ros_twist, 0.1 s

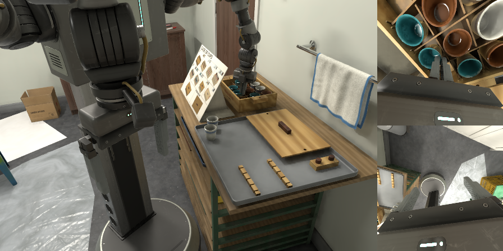R 544 -275 431, 0 0 -100, 0 -100 0, 110. L 104 682 74, -10 -2 -99, 97 23 -10, 5. Base. Camera 863 -448 718, -62 58 -53, 71 70 -7

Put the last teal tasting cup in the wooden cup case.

right_twist: {linear: {x: 0.000, y: 0.000, z: 0.000}, angular: {x: 0.00, y: 0.00, z: 0.00}}
right_gripper: {position: 0.110}
left_twist: {linear: {x: 0.000, y: 0.000, z: 0.000}, angular: {x: 0.00, y: 0.00, z: 0.00}}
left_gripper: {position: 0.019}
cmd_vel: {linear: {x: 0.000, y: 0.000}, angular: {z: 0.00}}
